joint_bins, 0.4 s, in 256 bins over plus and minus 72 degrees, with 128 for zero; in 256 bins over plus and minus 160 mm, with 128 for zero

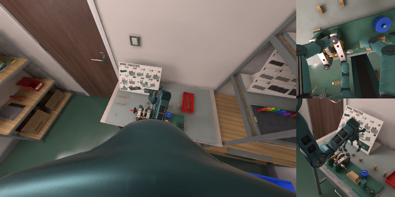R joints 12 7 111 29 -89 138, 455 -23 204, 1 0 -100, -79 -61 -1, 69, tips 0 -44 152, 37 21 153, -37 21 153. Torso joints 841. Base. Camera 97 4 919, 50 3 -87, 7 -100 0

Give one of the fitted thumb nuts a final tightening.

143 133 135 129 117 132 218 128 110 128 144 138 128 112 138 128 128 128 128 128
